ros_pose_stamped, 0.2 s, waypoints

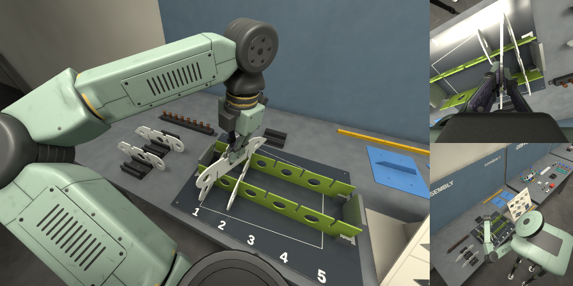R 532 48 147, -1 0 -100, 56 83 0, 4. Base. Head 15 43. Camera 236 22 458, 70 19 -69, 26 -97 0
pose: {position: {x: 0.5321, y: 0.0484, z: 0.1474}, orientation: {x: -0.295, y: -0.955, z: -0.001, w: 0.003}}
gripper: {position: 0.0036}
base: {forward: 0.0000, left: 0.0000, turn_left: 0.000}
head: {pan: 0.265, tilt: 0.756}

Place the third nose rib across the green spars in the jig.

pose: {position: {x: 0.5381, y: 0.0003, z: 0.1472}, orientation: {x: -0.211, y: -0.978, z: 0.000, w: 0.003}}
gripper: {position: 0.0000}
base: {forward: -0.0002, left: 0.0000, turn_left: 0.000}
